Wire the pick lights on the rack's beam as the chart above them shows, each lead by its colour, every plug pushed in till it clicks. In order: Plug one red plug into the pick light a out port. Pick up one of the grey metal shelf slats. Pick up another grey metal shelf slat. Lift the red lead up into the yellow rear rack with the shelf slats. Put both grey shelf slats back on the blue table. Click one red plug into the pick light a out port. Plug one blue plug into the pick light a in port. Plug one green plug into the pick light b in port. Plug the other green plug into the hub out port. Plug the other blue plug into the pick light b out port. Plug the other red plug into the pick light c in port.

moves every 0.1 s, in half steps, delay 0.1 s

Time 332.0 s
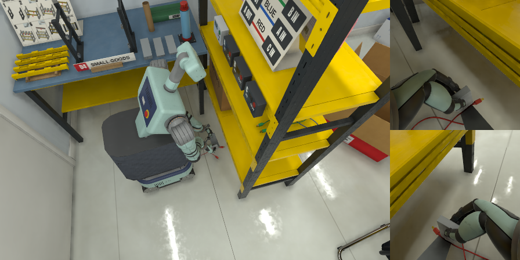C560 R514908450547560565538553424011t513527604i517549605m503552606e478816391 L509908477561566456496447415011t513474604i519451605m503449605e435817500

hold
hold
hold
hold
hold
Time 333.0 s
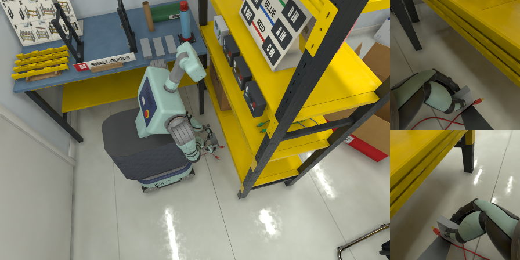C560 R514908450547560565537553424011t513527604i517549605m503552606e478816391 L509908477561566456496447415011t513473604i519451605m503449605e435817500

hold
hold
hold
hold
hold
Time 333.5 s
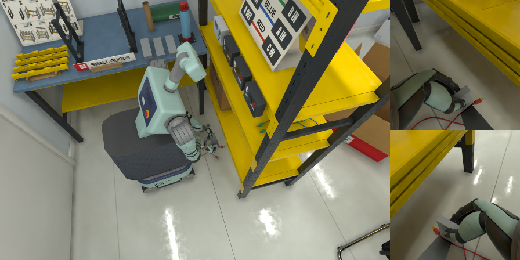C560 R514908450547560565537553424011t513527604i517549605m503552606e478816391 L509908477561566456496447415011t513473604i519451605m503449605e435817500

hold
hold
hold
hold
hold
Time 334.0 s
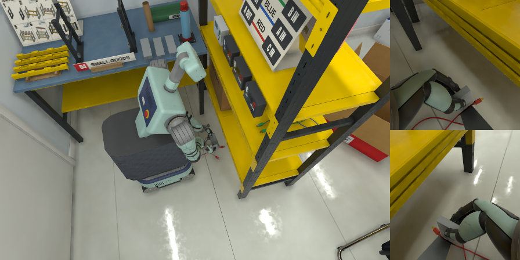C560 R514908450547560565537553424011t513527604i517549605m503552606e478816391 L509908477561566456496447415011t513474604i519451605m503449605e435817500

hold
hold
hold
hold
hold
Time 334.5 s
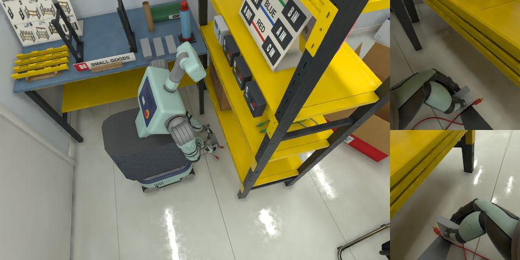C560 R514908450547560565537553424011t513527604i517549605m503552606e478816391 L509908477561566456496447415011t513474604i519451605m503449605e435817500

hold
Ri500490496m501490495
hold
hold
hold
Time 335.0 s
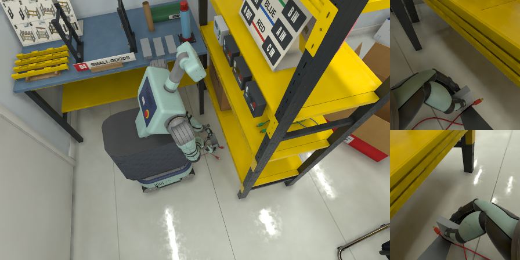C560 R514908450547560565537553424011t513527604i518549605m504553605e478816391 L509908477561566456496447415011t513473604i519451605m503449606e435817500

hold
R500496500503500498500 L500496500499500498500
R500494500502498496500 L500494500498500497500
R500490500501498495500 L499490498500500496500
R503488501503498494500 L499488498500500493500t504479492m501511495
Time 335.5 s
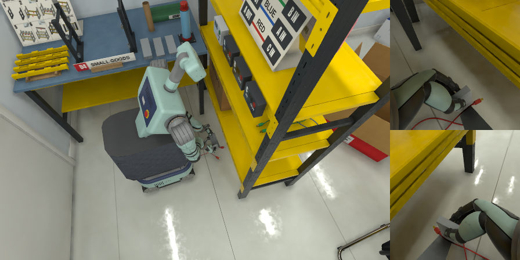C560 R515907450547559565539553424011t513527604i518549605m504553605e478816391 L509908477562565456495447415011t513473604i519451605m503449606e435817500

R504488500503498494500 L499488498499498491500
R504486500503498494500 L500488500499498491500
R505486501504498491500 L500488500500498493500
R505488501504498491500 L500488500500498493500
R505488501505498493500 L502488499499500491500
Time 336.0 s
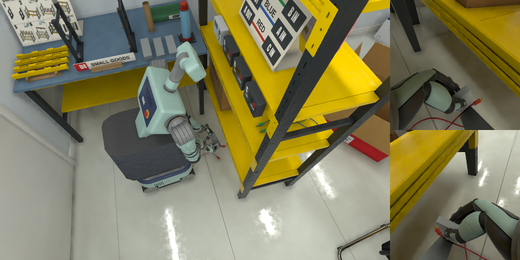C560 R516905451550554567544551426011t513527604i518549605m504553605e478816390 L510905477567561459493449414011t514474604i519451605m503450605e432817500

R504488500504498491500 L502488499499500491500
R504488500502498492500 L500488500499498491500
R505488501503498494500 L502488499499498491500
R505488501504496491500 L502488499499500491500
R504488500504496491500 L502488499499500491500
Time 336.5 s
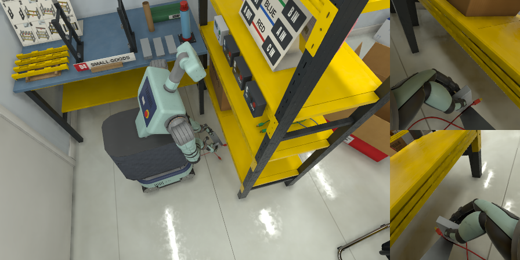C560 R518902451553549569549549428011t513527604i518549605m504553605e478816389 L510903477573556460491451414011t514474605i519451605m502450605e430817499

R504488500505498493500t504520492 L502488499500498493500
R504490500503498494500 L501490497500498493500
R503492501 L501492497500500493500
R503492501502498496500 L502494499
hold
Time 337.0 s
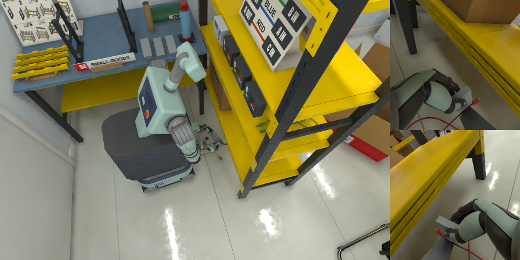C560 R519900451554545571553547429011t513527604i518549605m504552605e478816389 L511901477576552462489453413011t514474605i519451605m502450605e430817499

Lt501479491i498510496
R498496501
hold
hold
hold
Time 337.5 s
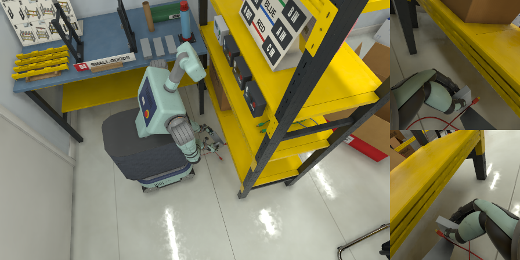C560 R520900451555545571553547429011t513527604i518549605m504553605e478816389 L511901477576552462489453413011t514474604i517451605m502450605e430817499

hold
hold
hold
hold
hold
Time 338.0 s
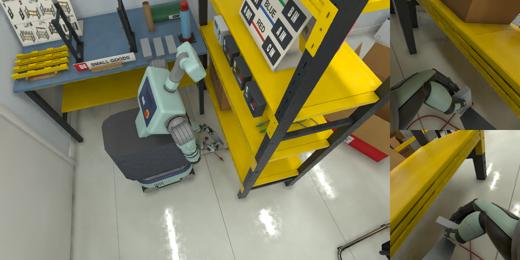C560 R520900451555545571553547429011t513527604i518549605m504553605e478816389 L511901477576552462489452413010t514473604i517451605m502450605e430817499

hold
hold
hold
Lt501479492i500510497
hold
